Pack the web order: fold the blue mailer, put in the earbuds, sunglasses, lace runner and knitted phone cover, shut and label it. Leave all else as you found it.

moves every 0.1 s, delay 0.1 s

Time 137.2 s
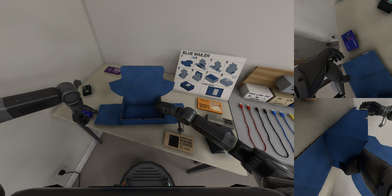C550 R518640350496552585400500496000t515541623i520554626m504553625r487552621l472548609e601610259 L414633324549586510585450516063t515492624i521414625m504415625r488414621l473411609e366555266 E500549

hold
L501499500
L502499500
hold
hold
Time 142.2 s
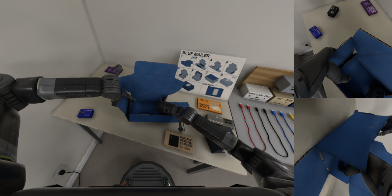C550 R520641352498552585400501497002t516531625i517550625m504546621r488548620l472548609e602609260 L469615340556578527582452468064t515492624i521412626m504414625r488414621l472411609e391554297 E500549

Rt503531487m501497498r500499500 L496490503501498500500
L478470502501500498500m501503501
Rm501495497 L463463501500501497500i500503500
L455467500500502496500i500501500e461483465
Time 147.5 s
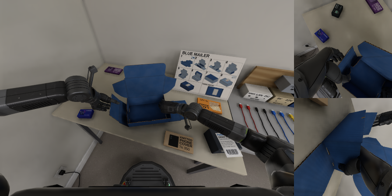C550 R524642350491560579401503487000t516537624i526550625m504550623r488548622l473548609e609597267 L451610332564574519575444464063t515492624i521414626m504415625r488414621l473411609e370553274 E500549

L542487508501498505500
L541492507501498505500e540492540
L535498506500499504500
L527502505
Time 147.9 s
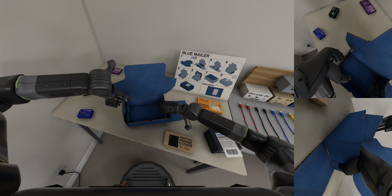C550 R523642350491561579401502487000t516537624i526550625m504550623r488548622l473548609e609597267 L467605334558578522580450465063t515492624i521414626m504415625r488414621l473411609e384550291 E500549

L520506505
L517506504
L510505503
hold
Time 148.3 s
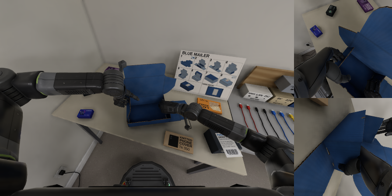C550 R523642350491561579401503487000t516537624i526550625m504550623r488548622l473548609e608597267 L475607335557579522580451466063t515492624i521414625m504415625r488414621l473411609e393551298 E500549

Li499501500
Lm500499500
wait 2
L509506502
L517513503500499500500
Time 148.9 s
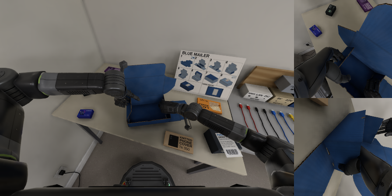C550 R523642350491561579401503487000t516537624i526550625m504550623r488548622l473548609e608597267 L475608335558579522580451466063t515492624i520414625m504414625r488414621l473411609e393551299 E500549

L520519503i501501499
L517522503i501500500m500501500e516510509
L512525503m499500500
L508525502e508518503
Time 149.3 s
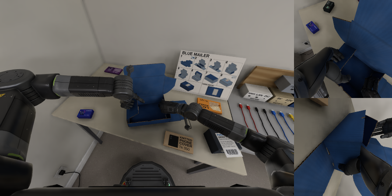C550 R523642350491561579401503487000t516537624i526550625m504550623r488548622l473548609e608597267 L481614336557579523581451466062t515492624i521416625m505415625r488414621l473411609e400555303 E500549

L505517502e504517501
Lr499499501
hold
hold
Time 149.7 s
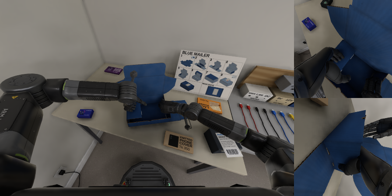C550 R523641350491560579401503487000t516537624i526550625m504550623r488548622l473548609e609597267 L484620336557579523581452466063t515492624i521415625m504414625r488415621l473411609e402559304 E500549

R502509502499499500500 L500502501r499498501
R502507502496499499500 Lr499497501
R502505503494500499500 L500504501500502499500
R501503503494500499500 L499506500500504499500
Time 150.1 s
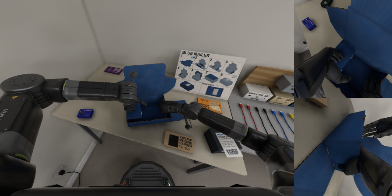C550 R524642349491563577401503487000t516537624i526550625m504550623r488548622l473548609e609596268 L484620336557579523581452466063t515492624i521415625m504414625r488416621l473411609e402559304 E500549

R500503502495500500500 L498507500500505499500r499496501
L498507500500505500500l499500500
L498508501500505500500r499497500l499499499
L498508501500505499500l499499499
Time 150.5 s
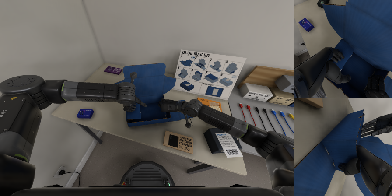C550 R524641350492567574401502486000t516537624i526550625m504550623r488548622l473548609e608594269 L483621335558579519579452461063t515492624i521415625m504414625r487414622l473413610e401560303 E500549

Ll498497499
hold
Lr499495500l497495498
Lr499494500l497494498
Ll497494497
L498499501t500505500i500495500m500495500r499488499l496490496
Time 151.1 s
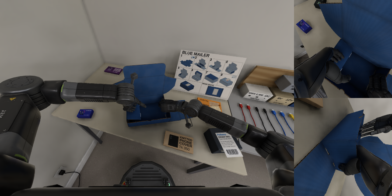C550 R523641350491567574401502486000t516537624i526550625m504550623r488548622l473548609e608594270 L483622335558580516577452458063t515492624i521415625m504414625r487416622l474416611e400560302 E500549

L498488501t500510500i500489500m500489500r500484499l496484493
L499478500t500515500i500484500m500485500r500479498l496479490
L501471498t500515499i500485499m500484500r500472496l499482490e497483500
L504469493t500510499r500478496l500491495
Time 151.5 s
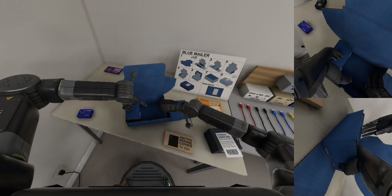C550 R523641349491567574401502486000t516537624i526550625m504550623r488548622l473548609e608594269 L483618335559579516577451458084t515502624i521403626m504404625r487402621l471403606e399558302 E500549

L509467488t500505499i500497499r500487496l501497498
L511475487500503502500r500502501
L510489491501507507500m501500500r500510504l500499500
L508502495501510511500r500512504
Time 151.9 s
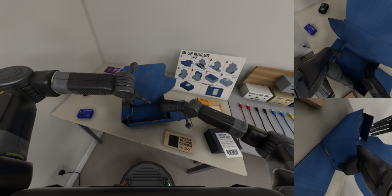C550 R524642349491567574401502486000t516537624i526550625m504550623r488548622l473548609e609594269 L486606331559579516577452457096t515512623i521395625m504393625r487381617l473397603e401552303 E500549

L508506497502512512500r500507503
L508506497502512512500r501506501
L508506496502512512500r500502501e521492508
L508506495502511512500r500501500e522491508
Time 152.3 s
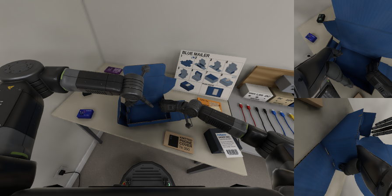C550 R523642349491567574401502486000t516537624i526550625m504550623r488548622l473548609e608594269 L489608329547588510576466444096t515512623i521395625m504393625r487392622l472396602e409549307 E500549

L508506495502511512500
L508506495503512512500
L508506496503512512500
L508507496503511512500
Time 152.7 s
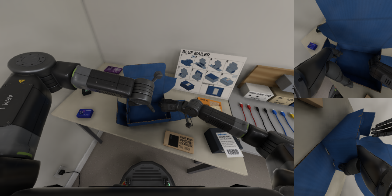C550 R523641349491567574401502486000t516537624i526550625m504550623r488549622l473548609e609594269 L492610326532594506570480431096t515512623i521395625m504393625r487393622l472396602e418545310 E500549

L508507495504511512500
Ri494486494l499500500 L508506495505512511500
L507506494505512510500
R500504501 L508506494505511510500
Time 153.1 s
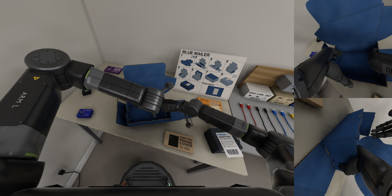C550 R523641349491567574401502486000t516537624i526550625m504550623r488549622l473548609e608594269 L495613324517598507560495420096t515512623i521395625m504393625r487393622l472396602e427544311 E500549

L508507494506511511500
L507507495506512511500e527495500
L507507494506512510500
L507507494507511509500
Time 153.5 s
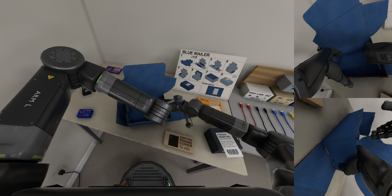C550 R523641349491567574401502486000t516537624i527549625m504550623r488549622l472549609e608594269 L498616322503599513545511411096t515512623i521395625m504393625r487393622l472396602e437543312 E500549

Rl501499500 L507508494507511510500
L505505495505509508500e515505500
L502502498503505504500e506507500
hold
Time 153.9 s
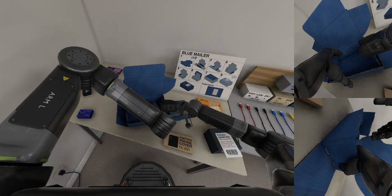C550 R523642350491567574401502486000t516537624i527549625m504550623r488549622l473549609e608594269 L500619320493597523529524407096t515512623i521395625m504393625r487393622l472396602e446544312 E500549

L499500501
hold
Ri492485493
hold
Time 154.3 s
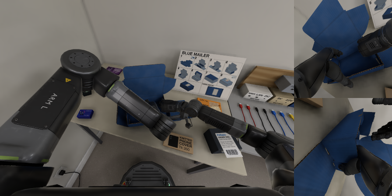C550 R523642350491567574401502486000t516537624i527550625m504550623r488549622l473548609e608594269 L500620320493597524527525407096t515512623i521395625m504393625r487393622l472396602e446545312 E500549

L499499499
L498499498
hold
hold
hold
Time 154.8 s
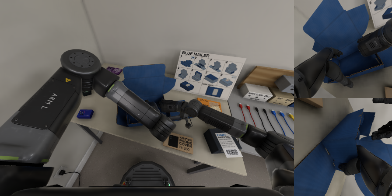C550 R523642349491567574401502486000t516538624i525550625m504550623r488549622l473548609e608594269 L500620320493597524528525407096t515512623i521395625m504393625r487393622l472396602e446545312 E500549

L502516506e499520501
L504531512e496539501
L503532519e492540500
L500518524
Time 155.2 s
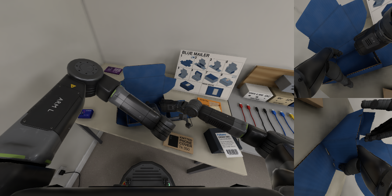C550 R523642349491567574401502486000t516538624i525550626m504550623r488549622l473548609e608594269 L501627323493597523528524407096t515512623i521395625m504393625r487393622l472396602e445553312 E500549

L497506526
R500504501500500500500 L496500524
R500504500502500500500 L497497516
R501504500505500501500
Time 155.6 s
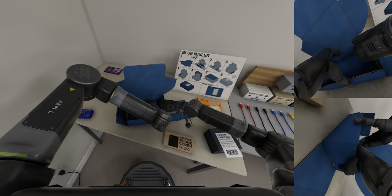C550 R523642350491566574401502486000t516538624i525550626m504550623r488549622l473548609e608594269 L501630332493597523527524407096t515514623i521395625m504393625r487393622l472396602e442557312 E500549

R501504500506499501500 Lt501498501
R501504500507499501500
R501504500507500501500
R501505500507500501500 Lt501497501
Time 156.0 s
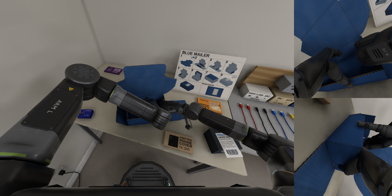C550 R524642350490560580401502486000t516538624i525550626m504550624r487549622l473549609e609595267 L501630333493597523527525407096t515514622i521395625m504393625r487393622l472396602e441557312 E500549

Lt501497501
hold
Rt503527488r501495497l502498499 Lt501497501
hold
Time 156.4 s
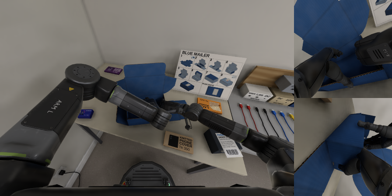C550 R524641350490558581401502486000t516538624i525550625m504550624r487549622l472549609e609596266 L501630333493597523527525407096t515513623i521395625m504393625r487393622l472396602e441557312 E500549

hold
L499491489t500498501i500506501m500506500r500505500l500504502
L498480479i500511501m500512500r500511500l500508504
L492465478i500511500m500512500r500511500l500508504e493479501
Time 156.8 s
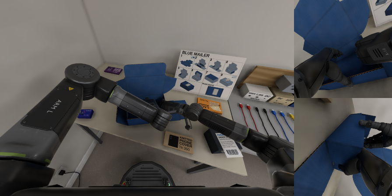C550 R524641350490558581401502486000t516537624i525550625m504550624r487549622l473548609e609596266 L501628330493597524527525407096t516511624i521400626m504397625r487397622l472398603e441557312 E500549

L485458486499500500500t499500500i500507499m499512500r500511500e485473500
L481460495497497498500i500507499m499510500r500511500l500506503e477474499
L480467501495494497500i500504500m500505500r500505500l500508503
L480472504495493496500i500504500m500504500r500504500
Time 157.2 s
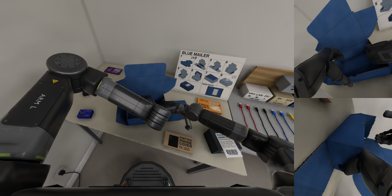C550 R524642350490558581401502486000t516537624i525550625m504550624r487549622l473548609e609596266 L495613325494598521530522407084t515510624i521411625m504412625r487412622l472406607e435548313 E500549

Rr501496498l500499500 L479474505495493496500t500494502i500502500
Re500503497 L475483505493491494500t500485504i500507500m500505500e469482493
L470492506492488492500t500494500i500501500m500501500e465482492
L468496506491486490500t500493499m500499500
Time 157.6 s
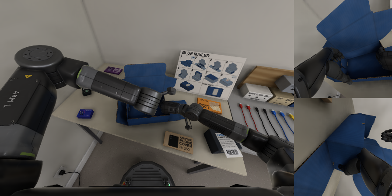C550 R524642350490558581401502486000t516537624i525550625m504550624r488549622l473548609e609596266 L486604327500599512542511410070t515502626i521417626m504416625r487414622l472412609e424541311 E500549

L467497507491486490500t500497498m500498500
L467498507492487490500t500493499
L466500506493487489500t500495501i500504500m500502500
L466500505493486489500t501484500i500509499m500505499e460504480
